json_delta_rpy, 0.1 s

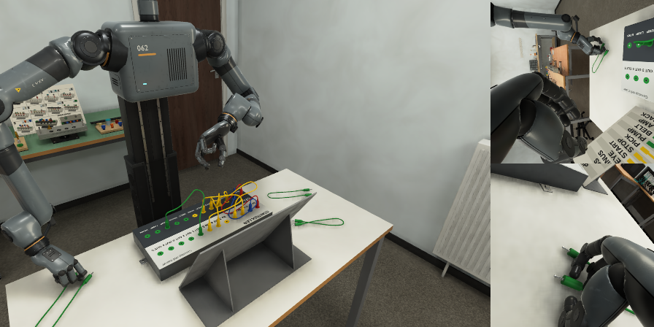R 263 -451 -1, 0 0 -100, 85 53 0, 12, tips 17 27 107, 26 67 109, 6 44 75, -13 40 67. L 408 4 328, 67 -32 -67, 43 90 0, 25, tips 17 -26 124, 25 -68 125, 6 -67 124, -13 -41 67. Base. Camera 1103 -449 763, -68 57 -46, 64 77 2

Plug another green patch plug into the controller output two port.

{"right": {"grip": 0.09, "thumb": {"thumb_x": 1.3, "thumb_y": 3.2, "thumb_z": -0.9}, "index": {"index_x": -0.1, "index_y": -2.5, "index_z": -1.0}, "middle": {"middle_x": 0.0, "middle_y": 0.2, "middle_z": -1.8}, "ring": {"ring_x": 0.0, "ring_y": 0.0, "ring_z": -2.1}}}
